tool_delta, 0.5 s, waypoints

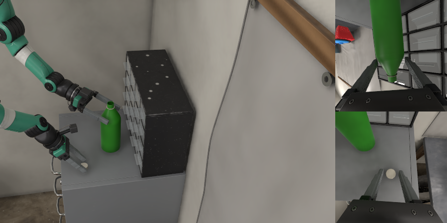R -214 1041 948, 57 82 12, 21 0 -98, 45. L -126 899 1072, 90 27 -34, 35 -1 94, 80. Base. Camera 1916, 6 63 78, 100 -9 0

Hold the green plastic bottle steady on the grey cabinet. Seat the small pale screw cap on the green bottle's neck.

R494499507500500500500 L501500516500500500500
